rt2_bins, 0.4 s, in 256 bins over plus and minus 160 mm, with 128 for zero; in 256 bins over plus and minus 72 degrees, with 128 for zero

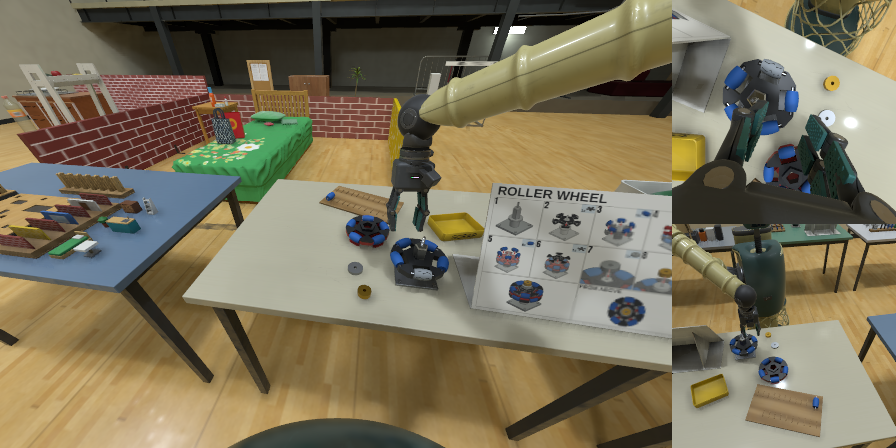R 588 -177 165, -18 -1 -98, 5 100 -2, 52. Base. Camera 138 -1 493, 80 -1 -60, -1 -100 0

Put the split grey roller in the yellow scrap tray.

0 79 101 116 128 116 120 137 128 128 128
